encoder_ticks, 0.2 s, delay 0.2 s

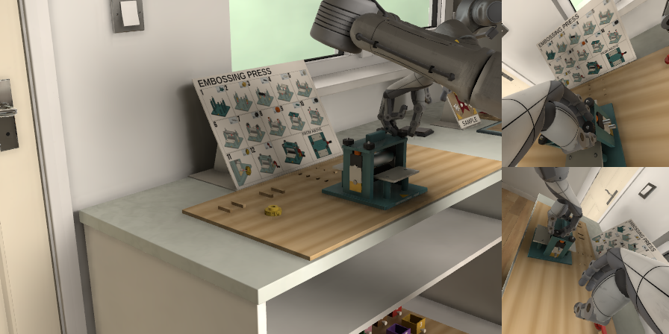R joints 89 88 -76 123 111 -50 -6, 565 -254 956, 1 0 -100, 51 86 1, 29, tips 15 28 134, 25 73 135, 7 73 135, -11 43 71. L joints 106 32 -86 125 74 -97 134, 528 -49 915, 0 0 -100, -94 -33 1, 20, tips 15 -32 135, 26 -68 135, 7 -68 135, -11 -43 71. Torso joints 555. Base. Camera -282 1229 1281, 69 -67 -29, -70 -71 -3
3062,3046,1186,3452,3309,1477,1974,29,15,28,134,25,73,135,7,73,135,-11,43,71,3251,2417,1073,3475,2886,943,3569,20,15,-32,135,26,-68,135,7,-68,135,-11,-43,71,555,0,0,2048

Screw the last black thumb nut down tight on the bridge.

3062,3046,1186,3451,3309,1477,1974,29,15,28,134,26,73,135,7,74,135,-11,43,70,3226,2475,1061,3521,2780,1057,3378,2,17,-45,131,25,-64,134,6,-61,133,-11,-43,66,555,0,0,2048
